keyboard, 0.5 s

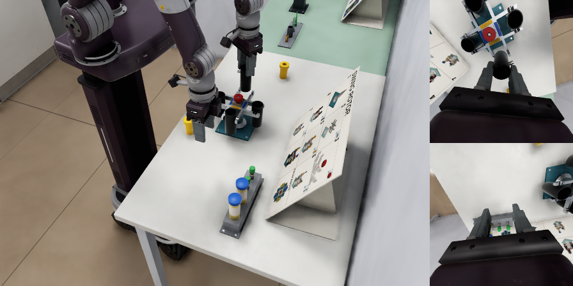R -49 733 742, 0 100 0, 40 0 92, 48. L 80 725 1013, 0 100 0, -51 0 86, 35. Base. Camera 920, -2 73 69, 100 3 0

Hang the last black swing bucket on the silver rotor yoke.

L> a1 f22 s1 x6
